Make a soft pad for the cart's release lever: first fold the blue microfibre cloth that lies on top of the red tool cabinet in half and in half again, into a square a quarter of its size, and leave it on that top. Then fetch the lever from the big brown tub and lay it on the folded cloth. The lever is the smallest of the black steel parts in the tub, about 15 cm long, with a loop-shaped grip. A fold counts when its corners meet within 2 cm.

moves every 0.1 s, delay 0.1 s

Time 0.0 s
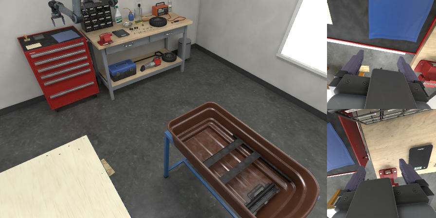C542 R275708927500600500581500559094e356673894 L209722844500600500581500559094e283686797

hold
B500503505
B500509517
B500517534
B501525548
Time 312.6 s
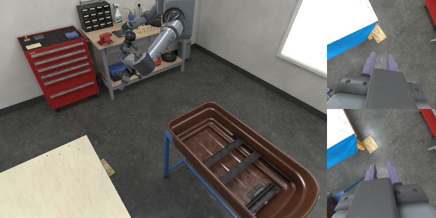C542 R413720647454588485468500595032e467664731 L429725557452588501501500600033e483635487

B470522523
B475519519
B481514514
B486510510
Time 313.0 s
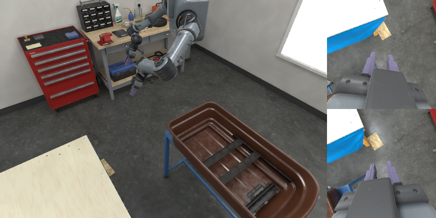C542 R427720631456588481461500592032e474664719 L449725542452588497494500600033e508636476

B492506506
B497503503
B499505504
B498511508
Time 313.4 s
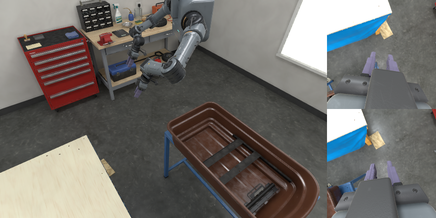C542 R431720626456588480459500591032e476664715 L455725538452588496492500600033e516636473

B495519514
B493527520
B492533525
B490539530
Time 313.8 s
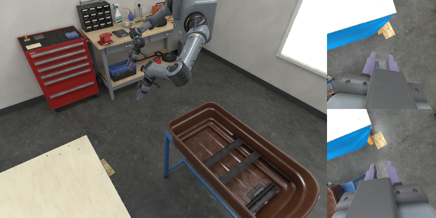C542 R434720615457588479456500590032e475663705 L462725528453588494488500599033e525636465

B488544534
B486550538
B485554541
B484558544
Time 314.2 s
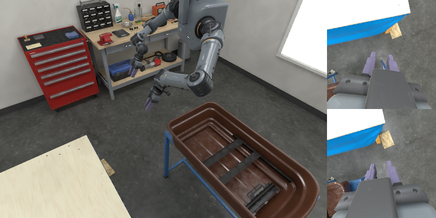C542 R443720586459588474447500585032e475664680 L480725502454588489477500597033e549636446

B483561547
B483564550
B482566551
B481567552
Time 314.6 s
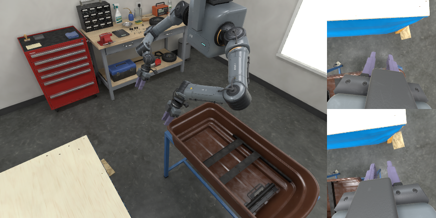C542 R462720546463588468435500576032e480664644 L510725469456588483464500593033e587636423

B481566552
B481566551
B482565550
B482564550
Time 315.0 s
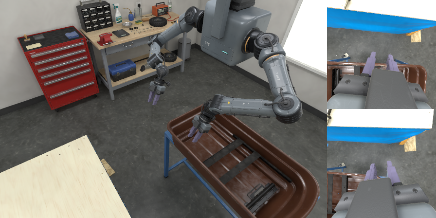C542 R488720507469588463424500564032e491664606 L549725438459588476449500586033e632636406

B483561548
B484558544
B485554541
B487549538
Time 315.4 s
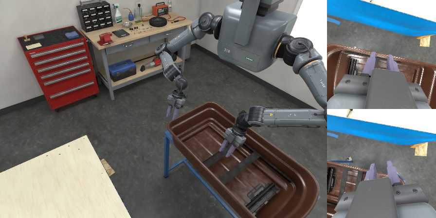C542 R519720474475588459415500552032e506664573 L588725416463588470437500578033e675636396

B489544534
B490539530
B492533525
B493526520
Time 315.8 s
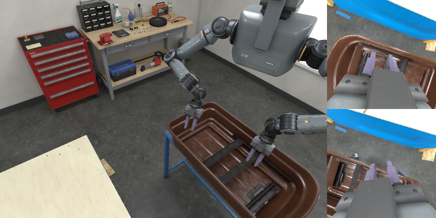C542 R541720456479588457410500544032e520664551 L616725404466588466430500571033e707635393

B495519515
B497512509
hold
hold
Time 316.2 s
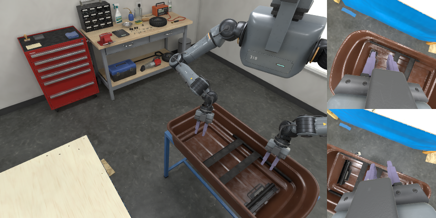C542 R555720446482588455408500539032e527664541 L633725399468588464426500567033e722636393

hold
hold
hold
hold
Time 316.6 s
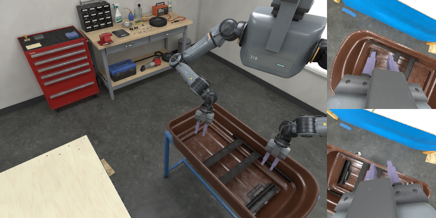C542 R555720446482588455408500539032e527664541 L633725399468588464426500567033e722636392

hold
R500504500e500504500 L500504500e500504500
R500511500e500511500 L500511500e500511500
R500519501e500518501 L500519500e500518500
R500524500e501521502 L500524500e500522501
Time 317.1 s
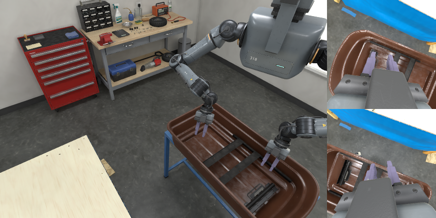C542 R555722446482588455408500539032e527666541 L633728399468588464426500567033e722638392

R500525500e501521503 L500525501e501522501
R500521500e500519501 L500521501e501520500
R499519500e499519500 L500519500e500519500
R500519499e500520500 L500519500e500520500
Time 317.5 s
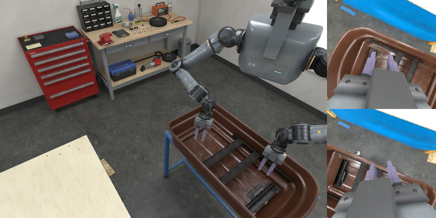C542 R555733446482588456408500538032e527675542 L633738399468588464426500567033e722647393

R500518500e500520499 L501519500e501519500
R500513500e499519496 L501513500e500517499
L500505500
hold
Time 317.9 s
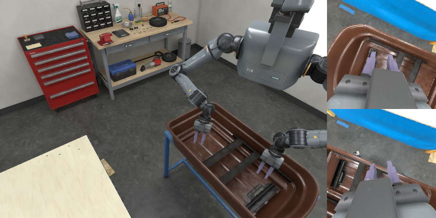C542 R555740446482588455408500539032e527684542 L633746399468588465426500567033e722656393

hold
hold
hold
L505505505501501499500
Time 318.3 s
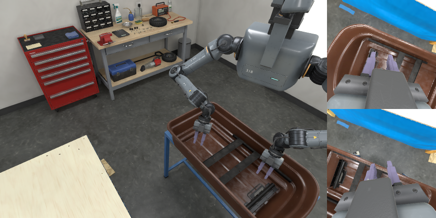C542 R555740446482588455408500539032e527684541 L633746399468588464426500567033e722656392

L511512511502503498495
L519520519503506496500
L526526526504508495492
L530529529505509495500
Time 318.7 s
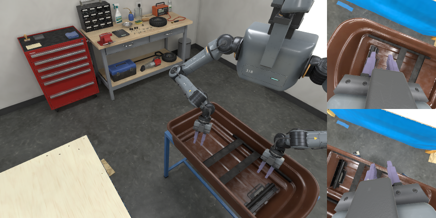C542 R555740446482588455408500539032e527684541 L638751404470590469429501570033e725657394

L530530529506509494500e512505507
L528532527505508495497e507506506
L525535524504507496500e505510506
L521540520503504497500e500516507
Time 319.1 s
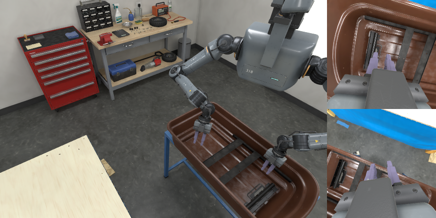C542 R555740446482588455408500539032e527684541 L650764416474594479439500579022e730660397

L515544514501502499500e494520507
L511546511e490523507
L510547510e487525508
L510547509e486525509
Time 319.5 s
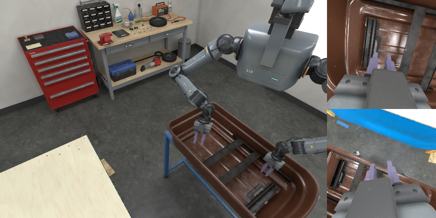C542 R555741446481588455408500539032e527684541 L658784423476595483442500582022e728669400

L508544508
L506533506
L505521504
L503510502
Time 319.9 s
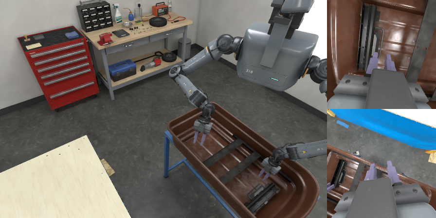C542 R555741446481588455408500539032e527684541 L661803427476595483442500582022e722680405

hold
hold
hold
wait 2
L497508498
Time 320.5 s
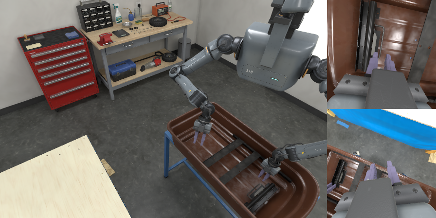C542 R555740446482588455408500539032e527684541 L662805428475595483442500582022e721681406

L493518496500499500500
L488528495e479517507
L487534494500499499500e474521510
L489534494e477521513
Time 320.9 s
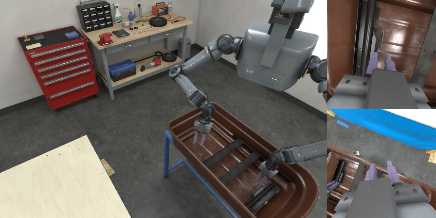C542 R555741446482588455408500539032e527684541 L659813426476595483442500581022e716686408

R500500500 L493530496501499500500e481518514
L497525498
L499521499
L499516500
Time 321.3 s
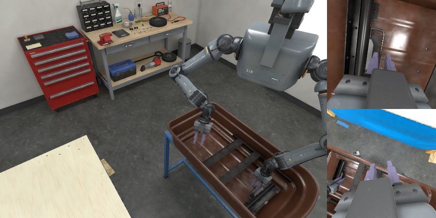C542 R555740446481588455408500539032e527684541 L656826424476596483441500580022e707694413

L500511501
L500505500
hold
L500500500
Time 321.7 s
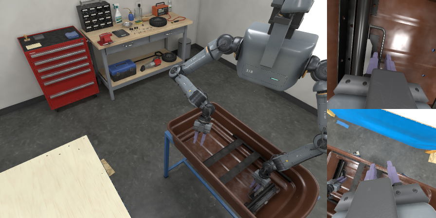C542 R555741446482588455408500539032e527684541 L656832424476596483441500580022e705698417

hold
hold
L500502500
L500505500
L500506500
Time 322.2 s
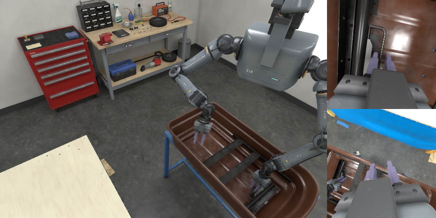C542 R555741446482588455408500539032e527684541 L656832424476596483441500580022e704698417

L500505500
L500505499
L500507499
L500499500
